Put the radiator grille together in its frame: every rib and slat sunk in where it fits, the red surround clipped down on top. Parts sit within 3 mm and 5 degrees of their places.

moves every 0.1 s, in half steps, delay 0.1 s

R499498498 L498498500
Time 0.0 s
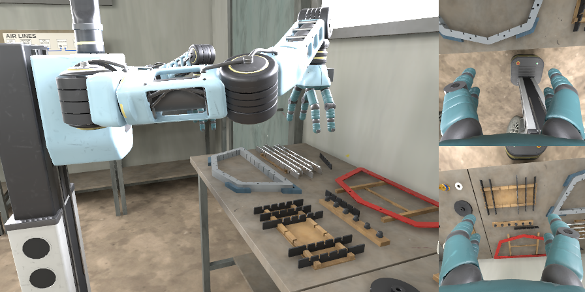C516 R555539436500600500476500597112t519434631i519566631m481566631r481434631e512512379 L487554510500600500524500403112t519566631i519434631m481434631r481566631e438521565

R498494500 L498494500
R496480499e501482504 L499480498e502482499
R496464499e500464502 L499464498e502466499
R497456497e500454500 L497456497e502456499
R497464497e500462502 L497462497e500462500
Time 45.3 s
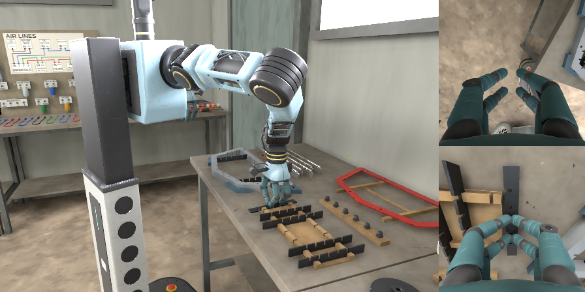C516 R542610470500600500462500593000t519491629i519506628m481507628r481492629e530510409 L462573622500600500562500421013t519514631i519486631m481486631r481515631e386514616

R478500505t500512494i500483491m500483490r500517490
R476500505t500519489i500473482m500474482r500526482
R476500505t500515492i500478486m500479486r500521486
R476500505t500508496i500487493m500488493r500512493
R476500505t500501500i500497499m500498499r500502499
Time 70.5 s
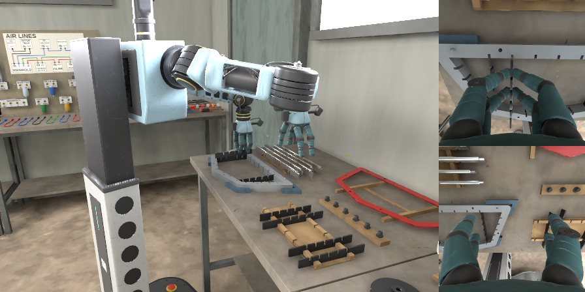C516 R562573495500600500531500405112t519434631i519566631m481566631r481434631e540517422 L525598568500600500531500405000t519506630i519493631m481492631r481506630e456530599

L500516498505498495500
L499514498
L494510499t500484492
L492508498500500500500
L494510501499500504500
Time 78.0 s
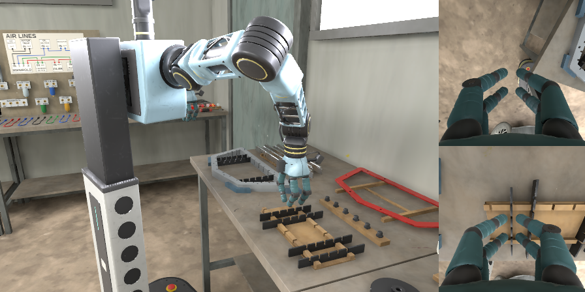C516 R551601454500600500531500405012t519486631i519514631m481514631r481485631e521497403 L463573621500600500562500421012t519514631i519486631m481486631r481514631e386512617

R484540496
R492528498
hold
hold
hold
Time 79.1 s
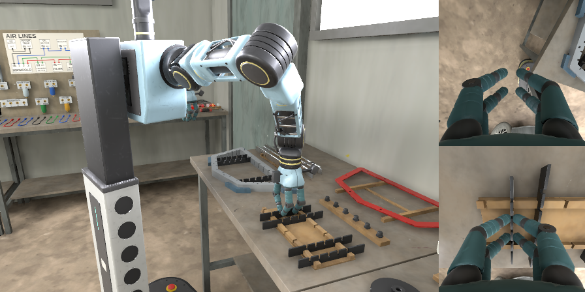C516 R549607453500600500531500405001t519491632i519509632m481509632r481491631e523500404 L463573621500600500562500421012t519514631i519486631m481486631r481514631e386512617

R500450502t500509495i500485493m500486493r500513494
R500432518t500517490i500474484m500474484r500524486
R499430539t500522487i500467477m500468478r500531479
R500450576
R499476605t500520488
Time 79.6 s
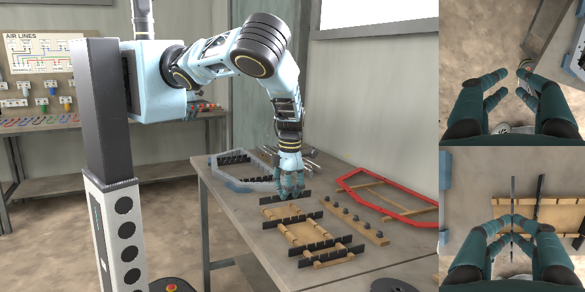C516 R549595458501600500531500405000t519494631i519507631m481507631r481493630e520495403 L463573621500600500562500421012t519514631i519486631m481486631r481514631e386512617

R493492624r500529480
R486498628
R473498627
R463498627
R454498623
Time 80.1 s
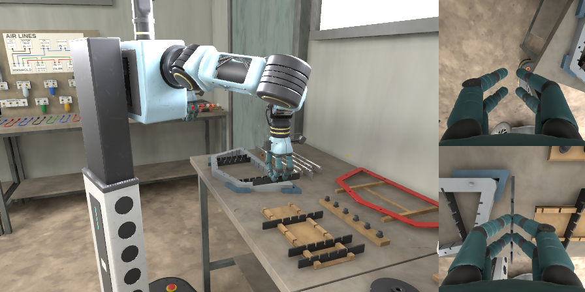C516 R546594486500600499531499405000t519494630i519507631m481507631r481493630e533513413 L463573621500600500562500421012t519514631i519486631m481486631r481514631e386512617

R450498622500498498500e548580598
R447498619e542572609
R445500616e532564615
R448506607
R453512594
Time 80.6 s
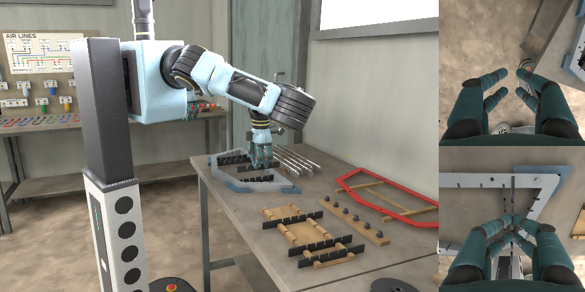C516 R534594514501600499532499405000t519494630i519507631m481507631r481493630e544531436 L463573621500600500562500421012t519514631i519486631m481486631r481514631e386512617

R467524562
R482532533
R494526509
R498514500
hold
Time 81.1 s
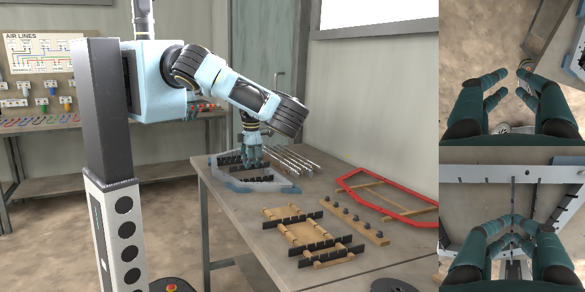C516 R529599525501600499532499405000t519494630i519507631m481507631r481493630e544539450 L463573621500600500562500421012t519514631i519486631m481486631r481514631e386512617

hold
hold
R500502498498500493500
R502506499495498488500
R502510499495498488500
R500512498
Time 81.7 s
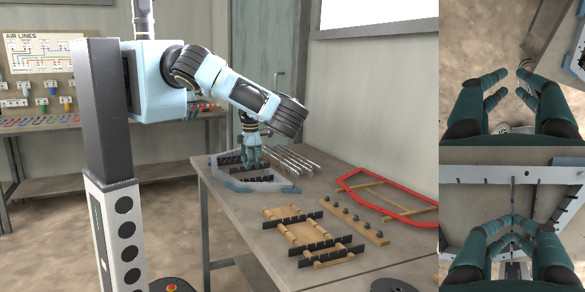C516 R529600525503600499532498405000t519494630i519507631m481507631r481493630e544540451 L463573621500600500562500421012t519514631i519486631m481486631r481514631e386512617

R497510497
R495506497500500500500
R497508497499500504500
R499510498498500508500
R500508500
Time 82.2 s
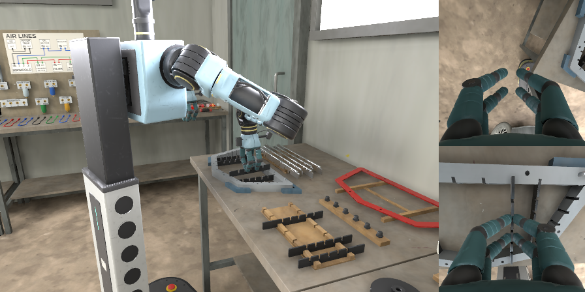C516 R529602524506600496533494406000t519494630i519507631m481507631r481493630e543541452 L463573621500600500562500421012t519514631i519486631m481486631r481514631e386512617

R500504500499500504500
Rt500519489i500468477r500529481
hold
hold
R500508498
R500516498
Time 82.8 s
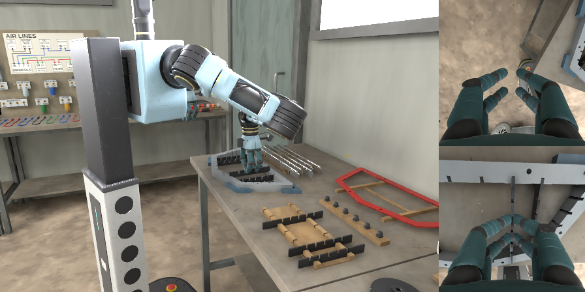C516 R529604525503600495533494406000t519494630i519507631m481507631r481493630e543541453 L463573621500600500562500421012t519514631i519486631m481486631r481514631e386512617

R500522498
R500520498
R500514498
hold
hold
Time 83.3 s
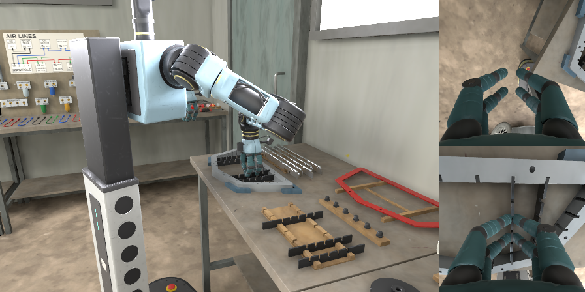C516 R529607525503600495533494406000t519494630i519507631m481507631r481493630e543542453 L463573621500600500562500421012t519514631i519486631m481486631r481514631e386512617

hold
Rt500510495i500482490m500483491r500515492
Rt500501500i500501500m500501500r500501500
Rt500498500i500502500m500502500r500498500
Rt500496500i500504500m500504500r500496500
Rt500494500i500505500m500506500r500494500
Rt500494500i500505499r500493500
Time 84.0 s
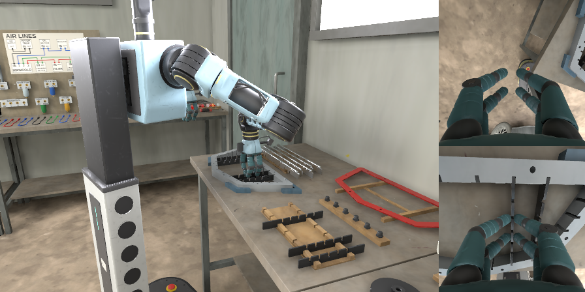C516 R529608525503600495533495406005t519490631i519511632m481510631r481490631e543542453 L463573621500600500562500421012t519514631i519486631m481486631r481514631e386512617

Ri500503499r500497500
hold
R499486498
R499462498
R505442489
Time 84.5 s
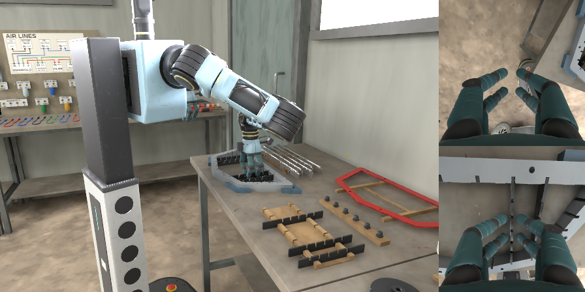C516 R529606524503600495533495406013t519485631i519515631m481515632r481486631e543542453 L463573621500600500562500421012t519514631i519486631m481486631r481514631e386512617

R512432468
R524440442
R535462414501502502500
R542484393
R547496384501502502500
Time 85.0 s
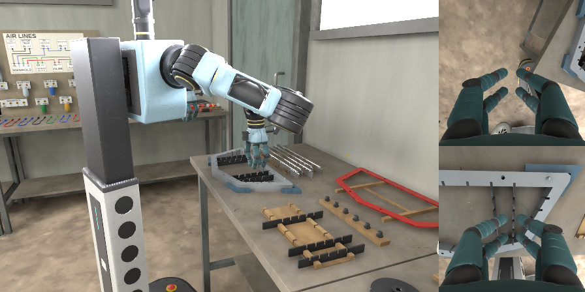C516 R534594513503600496533496406013t519485631i519515631m481515632r481486631e544534442 L463573621500600500562500421012t519514631i519486631m481486631r481514631e386512617

R547498382
R545498383
R541500380500500502500
R539500380501500502500
R537500379
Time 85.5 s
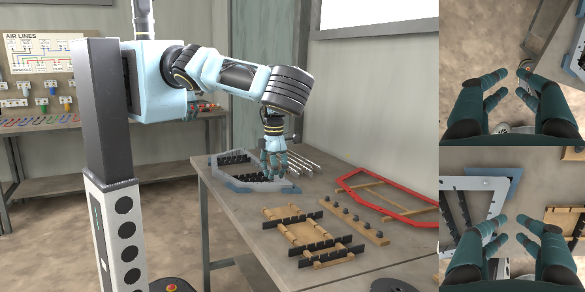C516 R545594487501600498532497405013t519485631i519515631m481515632r481486631e537518417 L463573621500600500562500421012t519514631i519486631m481486631r481514631e386512617

R533498380502502500500
R529498379
R526498377502502500500e437428462
R524502382
R520506392
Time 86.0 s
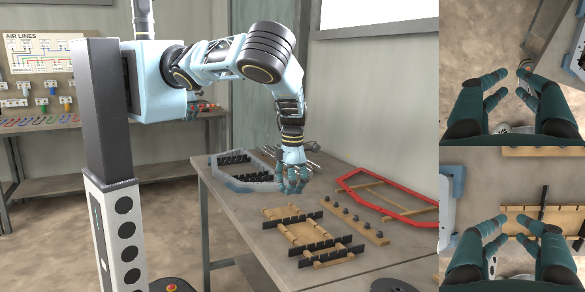C516 R552594459501600500531499405013t519485631i519515631m481515632r481486631e523499404 L463573621500600500562500421012t519514631i519486631m481486631r481514631e386512617

R515516413
R509526445500500500500
R503528472
R500518490
hold
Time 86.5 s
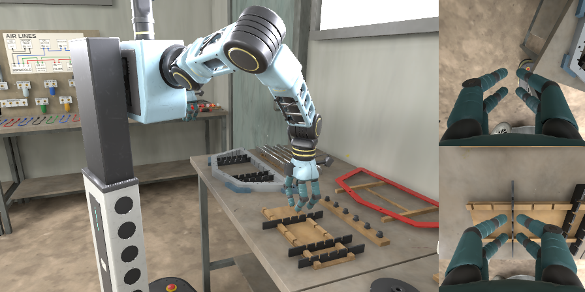C516 R555599444500600500531500405013t519485631i519515631m481515632r481486631e517493402 L463573621500600500562500421012t519514631i519486631m481486631r481514631e387512617

hold
hold
hold
R484514496
R473532493
R475542494
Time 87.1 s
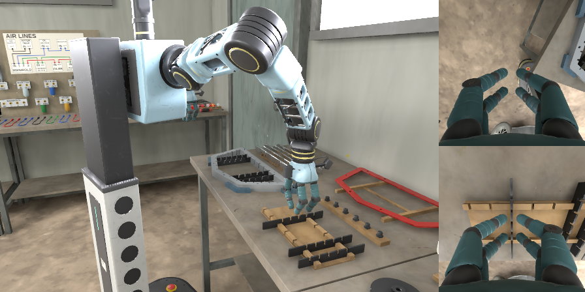C516 R554601444500600500531500405013t519485631i519515631m481515632r481486631e517493402 L463573621500600500562500421012t519514631i519486631m481486631r481514631e386512617

R484540496
R494526499
R496512499
hold
hold
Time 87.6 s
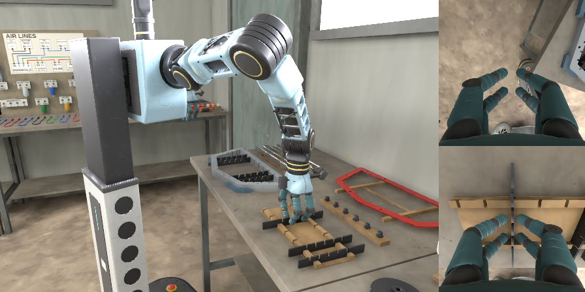C516 R552608443500600500531500405013t519485631i519515631m481515632r481486631e520496403 L463573621500600500562500421012t519514631i519486631m481486631r481514631e386512617

hold
Rt500504500i500496500m500494499r500504500
hold
Rt500504500i500496500m500494499r500504500
Rt500504500i500496500m500495500r500504500
Rt500504500i500496500m500496500r500504500
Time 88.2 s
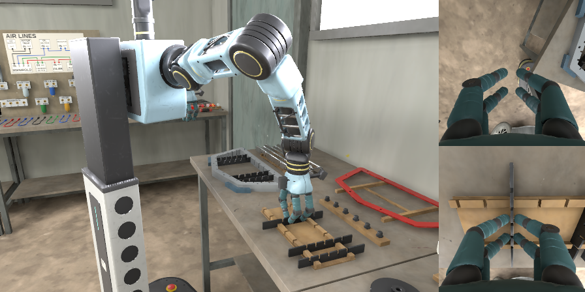C516 R552607443500600500531500405005t519490631i519511631m481509631r481490631e520496403 L463573621500600500562500421012t519514631i519486631m481486631r481514631e386512617

Rt500504500i500496500m500501500r500504500
Rt500499500i500498500r500499500
Rt500507497i500489495m500486494r500511495
Rt500515492i500477487m500474486r500522487
Rt500521488i500470480m500469480r500530480
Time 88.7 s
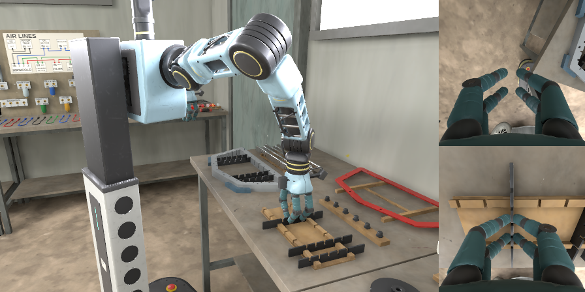C516 R552607443500600500531500405000t519492631i519508631m481508631r481492631e520496403 L463573621500600500562500421012t519514631i519486631m481486631r481514631e386512617

R498494500
R498474500t500519489
R500450502
R498434516
R498432534
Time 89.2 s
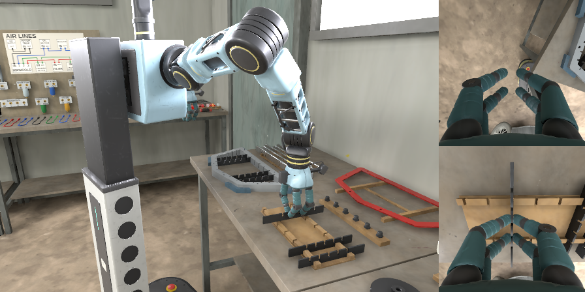C516 R552602443501600500531500405000t519493630i519507630m481507630r481493630e518493402 L463573621500600500562500421012t519514631i519486631m481486631r481514631e387512617

R496450569500500502500
R495474599
R490490619
R484498626500500500500
R478498624
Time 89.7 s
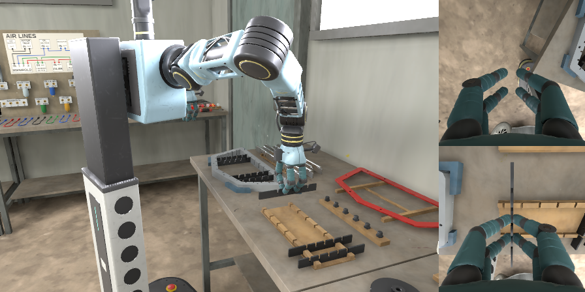C516 R550594463500600499531500405000t519493630i519507630m481507630r481493630e521497404 L463573621500600500562500421012t519514631i519486631m481486631r481514631e387512617

R472498623
R468498624
R464498623
R458500622500498498500e555586589
R453500618
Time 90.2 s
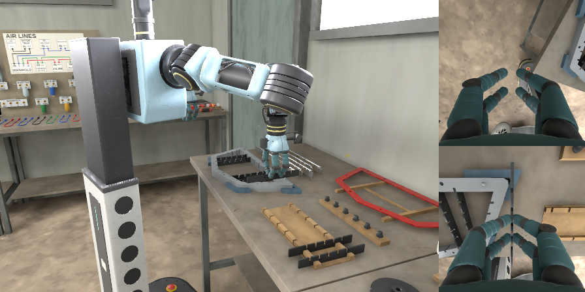C516 R544594491500600499531499405000t519493630i519507630m481507630r481493630e536517416 L463573621500600500562500421012t519514631i519486631m481486631r481514631e386512617

R450498615
R448498615
R444498614
R442498614
R442498614
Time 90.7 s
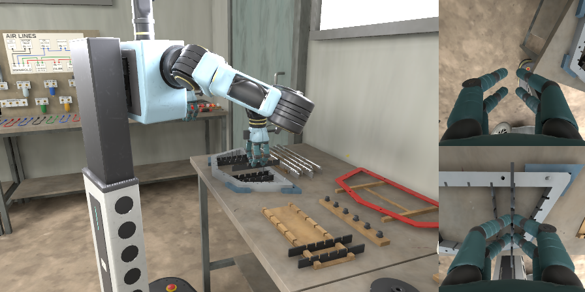C516 R532594518500600499532498405000t519494630i519507630m481507630r481493630e544534441 L463573621500600500562500421012t519514631i519486631m481486631r481514631e386512617

R443500610
R447506600500498498500
R455512586
R470524557
R485532529
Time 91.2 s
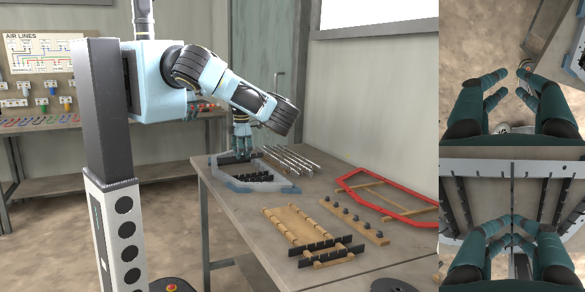C516 R521595542501600498533497406000t519494630i519507630m481507630r481493630e543542468 L463573621500600500562500421012t519514631i519486631m481486631r481514631e386512617

R496526507
hold
hold
hold
hold
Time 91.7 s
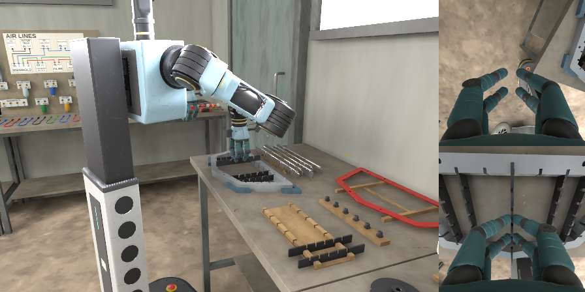C516 R519599544501600499533498406000t519494630i519507630m481507630r481493630e541544472 L463573621500600500562500421012t519514631i519486631m481486631r481514631e386512617

hold
hold
R501500496
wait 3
R501504496502502499500
R501508496503502495500
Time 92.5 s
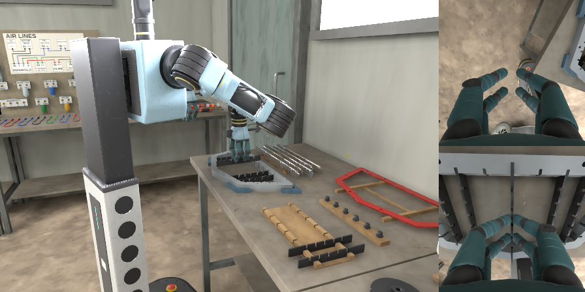C516 R520599544501600499533498406000t519494630i519507630m481507630r481493630e541544471 L463573621500600500562500421012t519514631i519486631m481486631r481514631e386512617

R501512496
R499512496
R497510495
R495508497
R497508497499500504500t500518490i500471480
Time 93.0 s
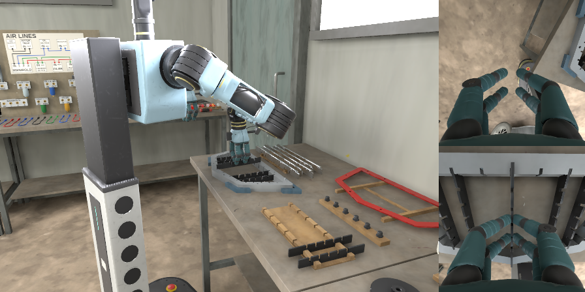C516 R520602544504600500532499405000t519494630i519507630m481507630r481493630e540545471 L463573621500600500562500421012t519514631i519486631m481486631r481514631e386512617

R500510498499500506500
R500508498499500506500
hold
hold
hold
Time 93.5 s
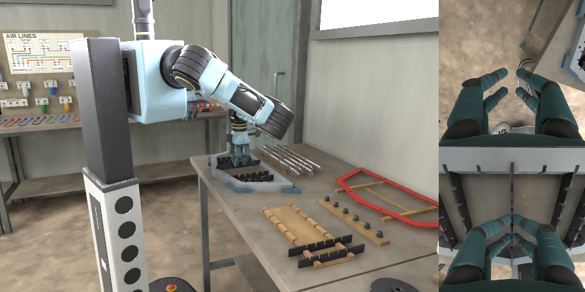C516 R519604544501600499532499405000t519493630i519507630m481507630r481493630e540546471 L463573621500600500562500421012t519514631i519486631m481486631r481514631e386512617

R500506498
R500516498
R500520498
R500520498
hold
R501506496
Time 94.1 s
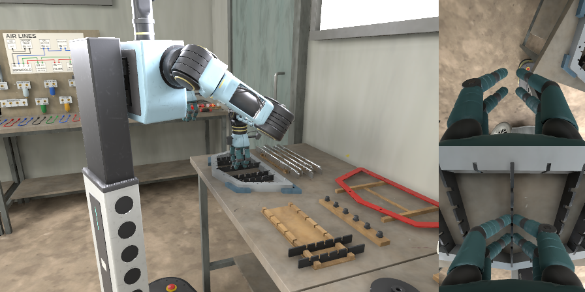C516 R520607544500600499532499405000t519494630i519507630m481507630r481493630e539546471 L463573621500600500562500421012t519514631i519486631m481486631r481514631e386512617

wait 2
Rt500513493i500477486m500477486r500523487
Rt500505498i500492496m500492496r500508496
Rt500499500i500501500m500501500r500499500
Rt500497500i500503500m500503500r500497500
Rt500496500i500504500m500504500r500496500
hold
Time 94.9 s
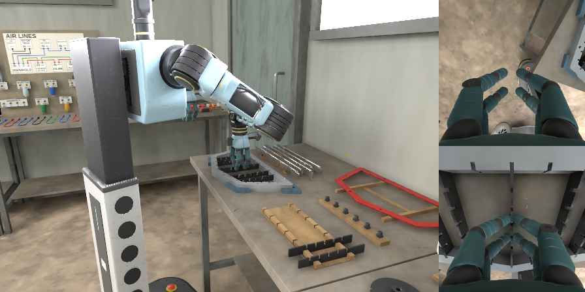C516 R520608544500600499532499405002t519491630i519509631m481509631r481491630e539547471 L463573621500600500562500421012t519514631i519486631m481486631r481514631e386512617

hold
Rt500498500i500502500m500503500r500498500
R499494498i500502500
R499472498t500498501r500498501
R501448494
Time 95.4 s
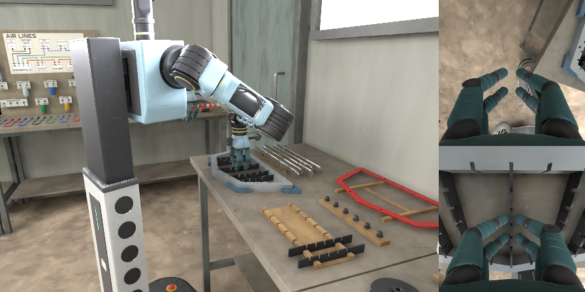C516 R520607544501600499532499405010t519487630i519513630m481513631r481487630e539547470 L463573621500600500562500421012t519514631i519486631m481486631r481514631e386512617

R510432476
R522432450m500501500
R538452421i500501501
R548476396
R553492383
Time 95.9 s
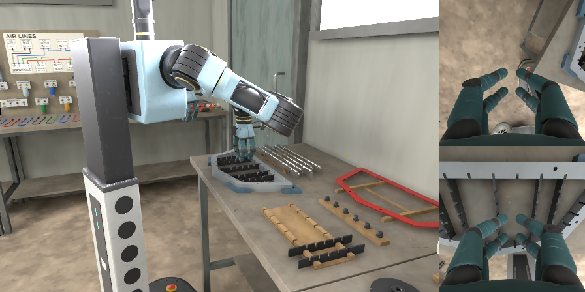C516 R524594534501600500532499405012t519486631i519514631m481514631r481486631e544541463 L463573621500600500562499421012t519514631i519486631m481486631r481514631e386512617

R554498377
R554500377
R554502377
R554500379
R552500379
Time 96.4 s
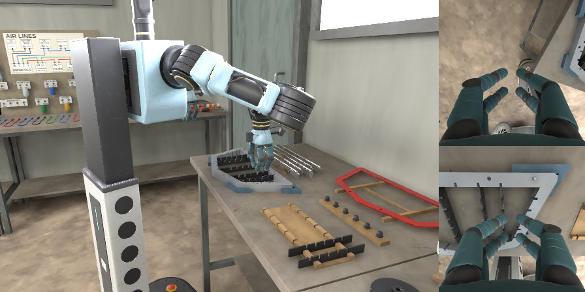C516 R537594507501600500532500405013t519486631i519515631m481515631r481486631e543531434 L463573621500600500562500421012t519514631i519486631m481486631r481514631e386512617

R548500378
R546500375500502500500
R543498374
R541498374
R536498375
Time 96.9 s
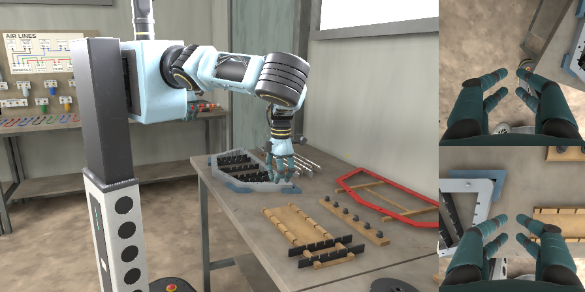C516 R548594479500600500531500405013t519486631i519515631m481515631r481486631e532512412 L463573621500600500562500421012t519514631i519486631m481486631r481514631e386512617

R534500375
R531500372
R531498372e444444474
R529498371
R527498373
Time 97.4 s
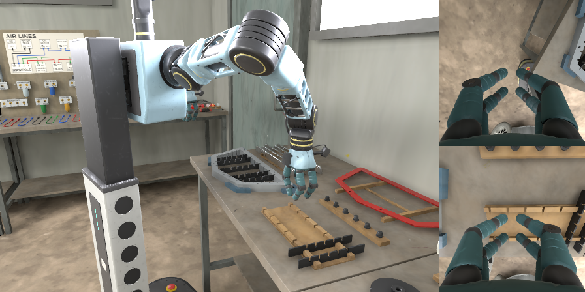C516 R556594450500600500531500405013t519486631i519515631m481515631r481486631e519494403 L463573621500600500562500421012t519514631i519486631m481486631r481514631e386512617

R525500372500500500500
R525500372
R525504380
R522508392
R514520423
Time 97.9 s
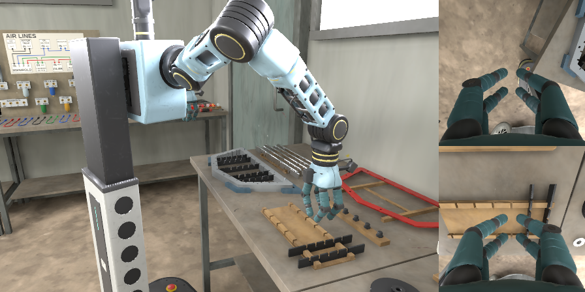C516 R562594424500600501531501405013t519486631i519515631m481515631r481486631e511488400 L463573621500600500562500421012t519514631i519486631m481486631r481514631e386512617

R509530455
R502524482
R499512494
hold
hold
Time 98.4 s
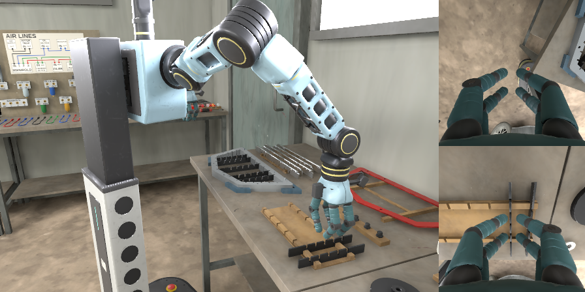C516 R565599413500600500531500405013t519486631i519515631m481515631r481486631e512490400 L463573621500600500562500421012t519514631i519486631m481486631r481514631e387512617

hold
hold
hold
R498498501
R497498503
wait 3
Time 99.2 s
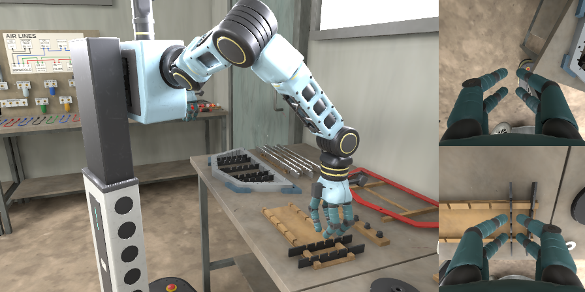C516 R564599414500600500531500405013t519486631i519515631m481515631r481486631e512490400 L463573621500600500562500421012t519514631i519486631m481486631r481514631e387512617

R486508497
R477518494
R473528493
R477532494
R486530499
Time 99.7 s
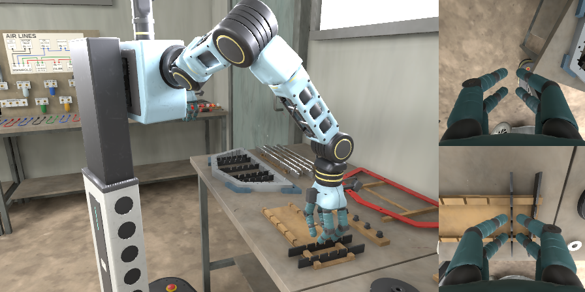C516 R561603413500600500531500405013t519486631i519515631m481515631r481486631e513490400 L463573621500600500562500421012t519514631i519486631m481486631r481514631e387512617

R492526498
R496516499
hold
hold
hold
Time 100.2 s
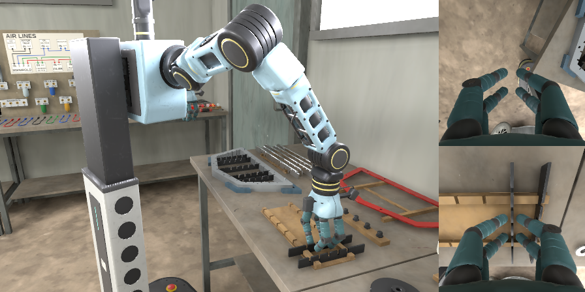C516 R560607413500600500531500405013t519486631i519515631m481515631r481486631e515492401 L463573621500600500562500421012t519514631i519486631m481486631r481514631e387512617

Rt500505500i500494500m500496501r500506500
hold
Rt500505500i500494500m500495500r500506500
Rt500505500i500494500m500494500r500506500
R498496500t500505500i500497500m500494500r500505500
R498474500t500501499i500497499m500498499r500502499e483492494
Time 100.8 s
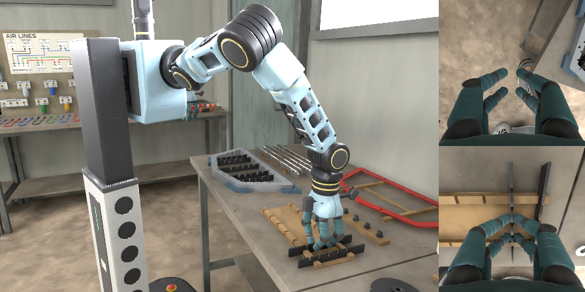C516 R560607413500600500531500405002t519492631i519509632m481510631r481492632e515492401 L463573621500600500562500421012t519514631i519486631m481486631r481514631e387512617

R499448504t500508495i500484492m500487493r500514493
R495432519t500516491i500473484m500475485r500525484
R492430541t500521488i500467478m500469479r500532478
R488450575i500468478
R487474606r500530479
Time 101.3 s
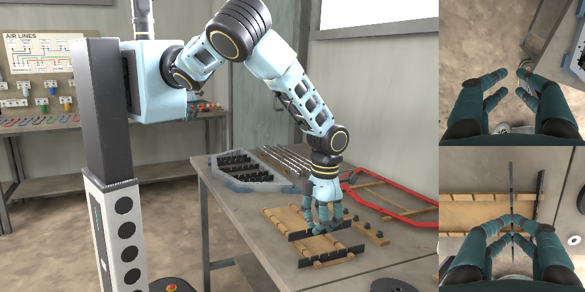C516 R560598415501600500531500405000t519493630i519507631m481508631r481494631e509486400 L463573621500600500562500421012t519514631i519486631m481486631r481514631e387512617

R484492626
R483498630
R481500631
R481500631
R479498631
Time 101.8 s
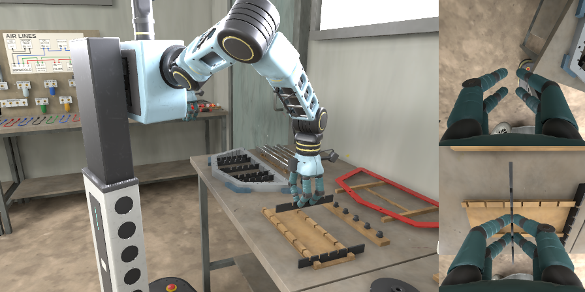C516 R556594443500600499531499405000t519493630i519507631m481508631r481494631e515489402 L463573621500600500562500421012t519514631i519486631m481486631r481514631e387512617

R477498630
R471498629
R467500628
R463500627
R459498626
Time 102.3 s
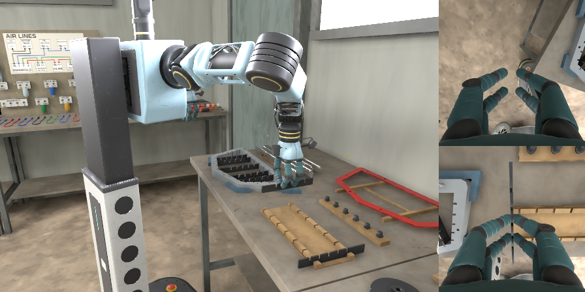C516 R551594473500600499531499405000t519493630i519507631m481508631r481494631e528505408 L463573621500600500562500421012t519514631i519486631m481486631r481514631e386512617

R455498625500498500500e556596581
R454498625e551592595
R450498624e545584605
R448500621e535576611
R444500620
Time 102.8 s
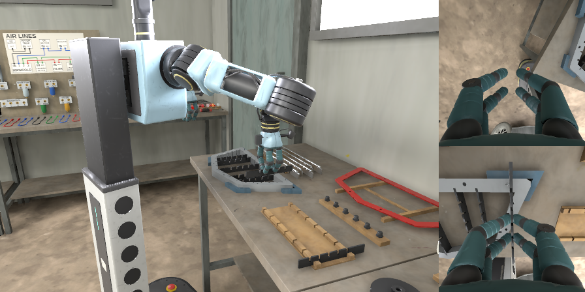C516 R541594502500600499532499405000t519494630i519507631m481508631r481494631e541527427 L463573621500600500562500421012t519514631i519486631m481486631r481514631e386512617

R442498620
R442498620
R443498618
R443498618
R443498616
